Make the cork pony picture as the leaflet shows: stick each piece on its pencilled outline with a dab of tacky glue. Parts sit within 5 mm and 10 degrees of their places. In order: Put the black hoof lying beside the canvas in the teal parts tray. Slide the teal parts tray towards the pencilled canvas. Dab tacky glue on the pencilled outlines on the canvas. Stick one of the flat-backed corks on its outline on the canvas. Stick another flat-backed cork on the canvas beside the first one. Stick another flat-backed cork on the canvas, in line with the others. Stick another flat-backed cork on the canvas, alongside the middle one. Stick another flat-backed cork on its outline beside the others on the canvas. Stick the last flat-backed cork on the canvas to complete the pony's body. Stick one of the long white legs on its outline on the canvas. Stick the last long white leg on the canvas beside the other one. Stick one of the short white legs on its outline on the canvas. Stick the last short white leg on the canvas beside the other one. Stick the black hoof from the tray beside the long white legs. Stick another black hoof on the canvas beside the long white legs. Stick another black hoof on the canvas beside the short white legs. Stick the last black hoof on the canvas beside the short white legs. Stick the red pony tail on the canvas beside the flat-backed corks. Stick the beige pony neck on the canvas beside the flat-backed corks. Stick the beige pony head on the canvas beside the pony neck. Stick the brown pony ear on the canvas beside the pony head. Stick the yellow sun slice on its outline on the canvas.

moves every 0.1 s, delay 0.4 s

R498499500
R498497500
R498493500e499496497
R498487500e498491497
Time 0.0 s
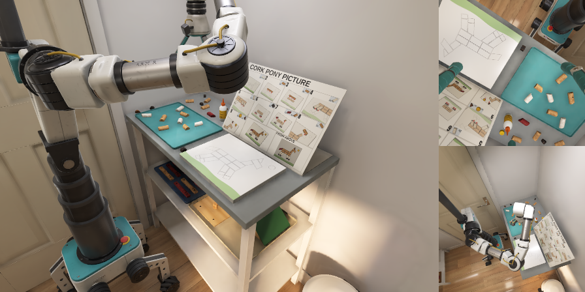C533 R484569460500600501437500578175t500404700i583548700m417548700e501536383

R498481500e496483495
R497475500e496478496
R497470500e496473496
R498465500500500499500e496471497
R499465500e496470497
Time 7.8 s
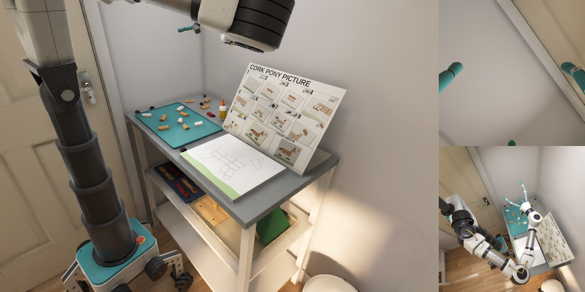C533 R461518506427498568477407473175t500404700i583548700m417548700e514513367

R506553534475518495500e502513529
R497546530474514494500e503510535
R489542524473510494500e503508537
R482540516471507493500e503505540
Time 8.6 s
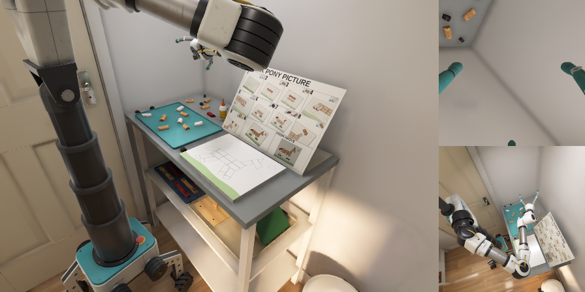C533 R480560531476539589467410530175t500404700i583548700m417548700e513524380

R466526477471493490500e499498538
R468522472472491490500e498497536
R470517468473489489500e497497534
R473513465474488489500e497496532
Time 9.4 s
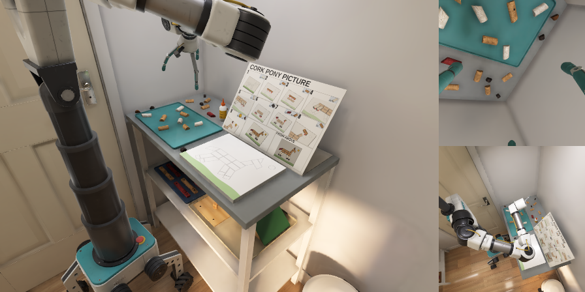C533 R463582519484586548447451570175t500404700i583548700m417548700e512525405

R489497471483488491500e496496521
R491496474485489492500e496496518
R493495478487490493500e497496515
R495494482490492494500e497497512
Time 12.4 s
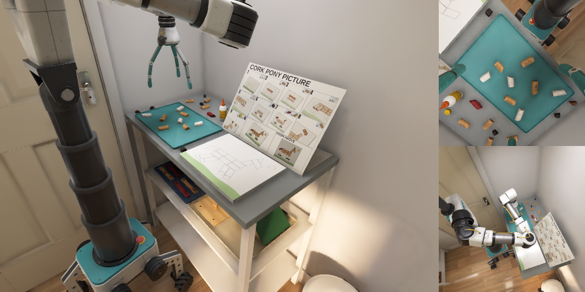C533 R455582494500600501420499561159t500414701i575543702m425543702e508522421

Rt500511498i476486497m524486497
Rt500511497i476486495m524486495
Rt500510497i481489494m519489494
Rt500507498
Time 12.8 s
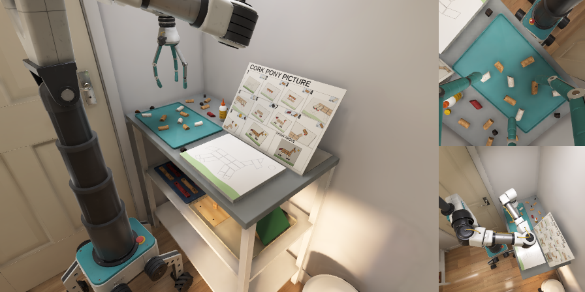C533 R455582494500600501420499561090t500439704i540524707m460524707e508522421

hold
hold
hold
R500502496
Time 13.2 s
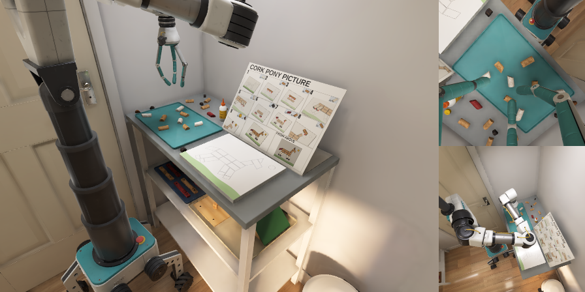C533 R455582494500600501420499561033t500454701i510506702m490506702e508522421

R502506490499502500500
R505514480499509500500
R508521471499518500500
R511528462500531500500
R513532456500544500500
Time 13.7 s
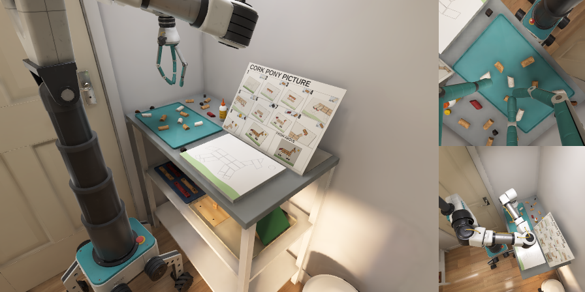C533 R455583493500600501421499561025t500457700i506504700m494504700e509522421

R514535453500554500500
R514537451499560500500
R514537451499563500500
R514537451499564499500
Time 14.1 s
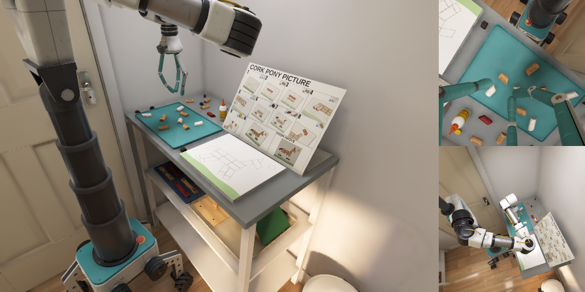C533 R458589484500600501435499576025t500457700i506504700m494504700e510525413

R514537451499563499500
R514538453500562499500e488508437
R512538456500557499500
R511537462500549500500
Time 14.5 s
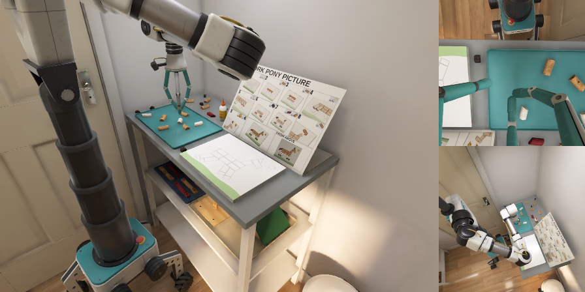C533 R462601468499600500494500600025t500457700i506504700m494504700e509533393

R508536470500537500500
R506535478500525500500
R502529487500514499500
R501521493
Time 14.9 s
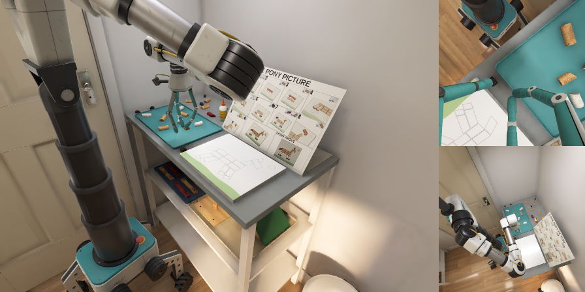C533 R467614454500600500557500582025t500457700i506504700m494504700e505537374

R499512498
hold
hold
hold
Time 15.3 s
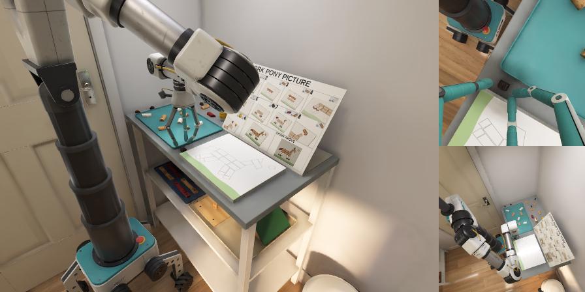C533 R469624447500600499578501563025t500457700i506504700m494504700e502539364

hold
R499507500500497500500t500505500i496497500m504497500
R500514500500495500500
R500517500500495500500t500505500
R499513500t500505500
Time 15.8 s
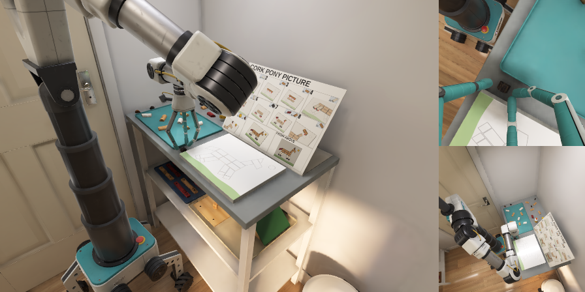C533 R469627447500600500578500562025t500457700i506504700m494504700e501540363

R498507500500498500500t500505500
Rt500506500
Rt500506500
Rt500506500
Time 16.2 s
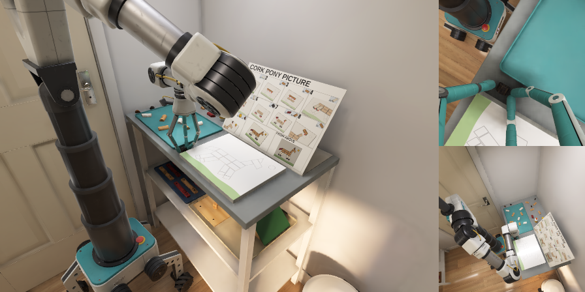C533 R469631447500600500575500566018t500464700i505501700m495501700e500542364

Rt500503499i494499498m506499498
Rt500507498i489495496m511496496
Rt500511497i484492493m516493493
Rm516493493
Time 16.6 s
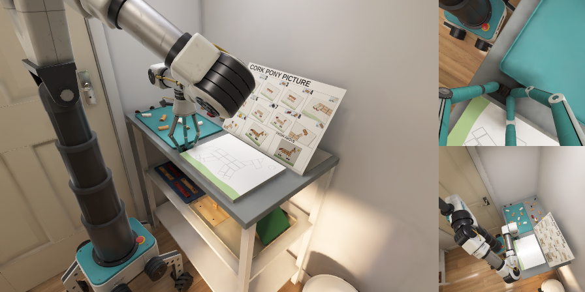C533 R469631447500600500575500566014t500470700i504501700m495501700e500542364

Rm516493493
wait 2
R498498499t500508498i487494495m513494495
R498493500t500506499i489495496m512496496
R495484507t500505499i491496497m510496497
R492477518500501500500t500504499i491496497m509496497
R486476531500502500500t500503499i492496497m508497497e504507529
R482481541500503500500e501513540
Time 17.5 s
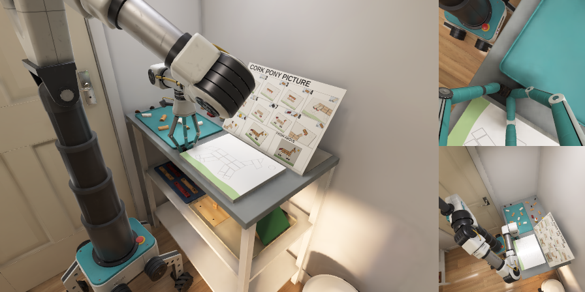C533 R469631447500600500575500567012t500471699i504501699m495501699e500542364

R481488542500503500500i493497497
R483495538m507497497
R487501526t500503500
R492505515500501500500
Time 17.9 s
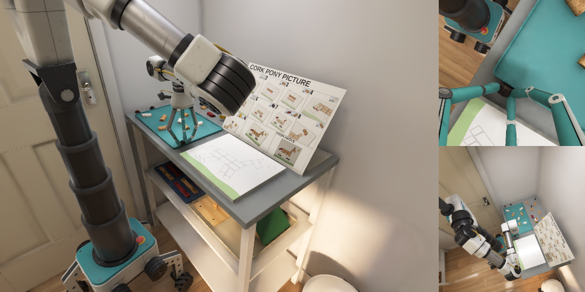C533 R466625454500600500576500565013t500471699i504501700m495501700e501544371

R496505506m507498498
hold
hold
Rt500503499
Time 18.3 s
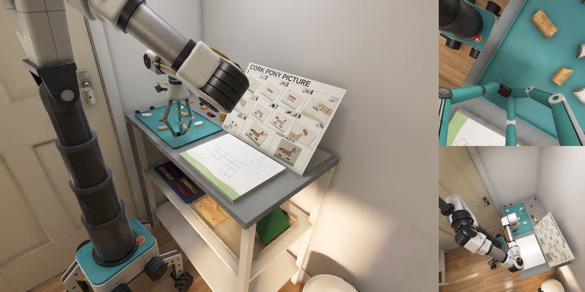C533 R462624464500600499577501564013t500470699i504501700m495501700e499548382

hold
Ri494497498
R499503500t500506499i489495495m511495495
R499511500t500509498i486493494m514493494
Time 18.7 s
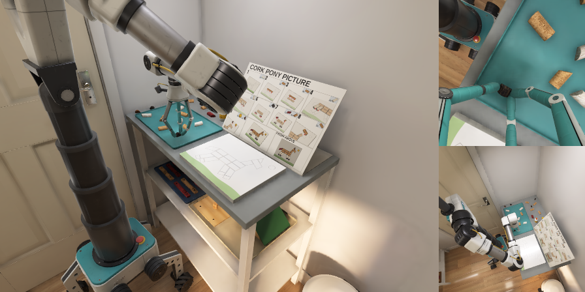C533 R461625465500600499577501563013t500471699i504501700m495501700e499549382

R499515500m514493494
R499515500i486493494
R499510500
hold
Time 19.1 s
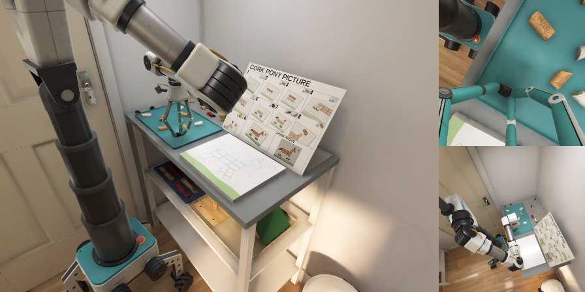C533 R462626465500600500577501563012t500471699i504501700m495501700e499549382

hold
hold
Rt500495500i502502500m499502500
hold
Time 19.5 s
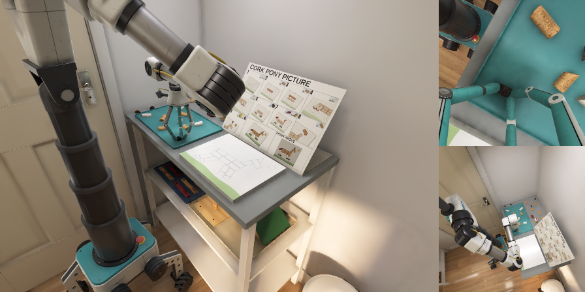C533 R462630465500600500577501563012t500472699i504501700m495501700e498550382

Rt500494500
Rt500495500
Rt500497500i501503500m499504500
Rt500500501i501504500m499505500
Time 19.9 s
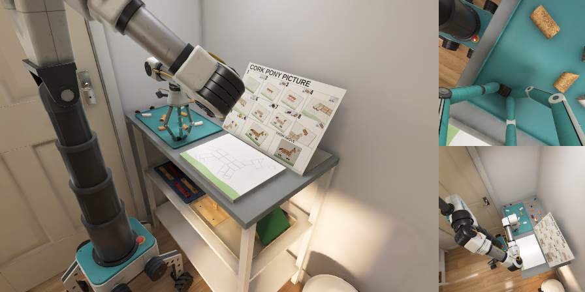C533 R462630465500600500577500563014t500469699i505501699m495501699e498550382

Rt500501500i501505501m499507501
Ri501505502
Ri500503501m500503501
Ri499502501m501500501
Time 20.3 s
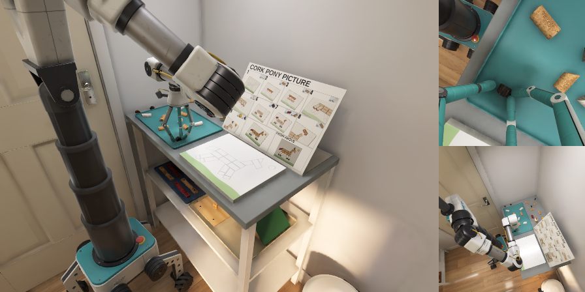C533 R461630465500600500577501563020t500463699i506503699m494503699e497550382

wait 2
Ri500499499
Ri500498499
R500498500
R501494502i499500500
R501487502
R501480502t500499500
R500480501
R499485500t500498501
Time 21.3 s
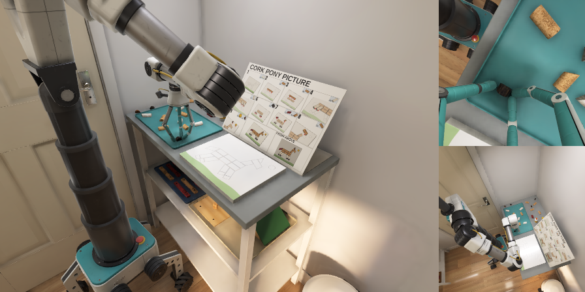C533 R462630465500600500577501563020t500464699i506503699m495504700e498550382

hold
hold
hold
hold
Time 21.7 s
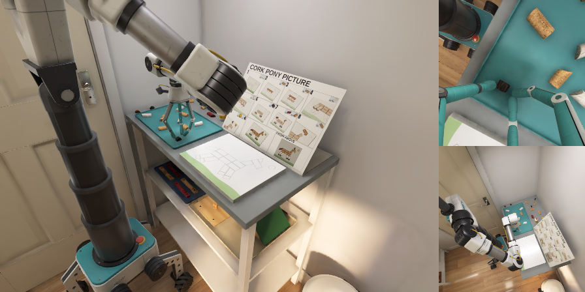C533 R462625465500600500577500563021t500464699i506503699m495505700e499549382

R499495501500496499500t500513500i515509500m484507499
R500492502500491499500t500508500i520512500m479510499
R503491506500481499500t500498500i522513500m478511500e510488506
R507493511500472500500t500487500i517510500m483510500
R509498514500467500500t500484500i515509500m485509500
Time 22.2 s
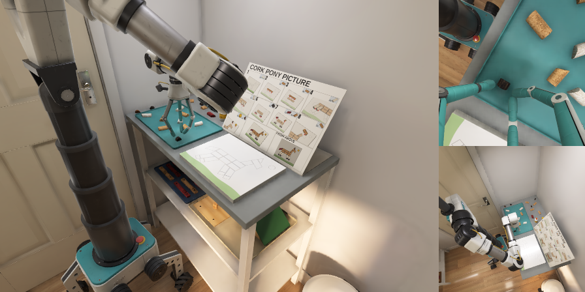C533 R462624465500600500577501563022t500463700i507504699m494505700e499548382

R510503514500467500500t500484500i515509500m485509500
R507507511500475500500t500484500i515509500m485509500
R504510507500484500500t500484500i515508500m485508500
Rt500484500i515508500m485508500
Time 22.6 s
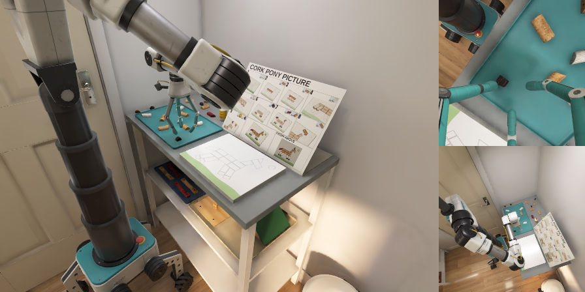C533 R464622467501600500566500575059t500463700i531518700m470518700e501546384

R500504502t500484500i515508500m485508500
Rt500489500
R499500500
hold
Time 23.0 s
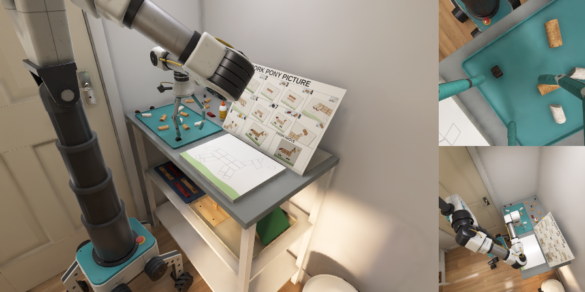C533 R467624470500600500541500591104t500441700i550529700m450529700e503544388

hold
hold
R499506500
R500513501
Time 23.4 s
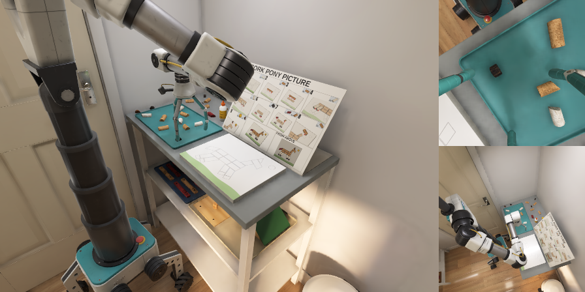C533 R467625471500600500538500592137t500425700i565537700m435537700e503544388

R500516501
R500514500
R500508498
R502503495
R504500492
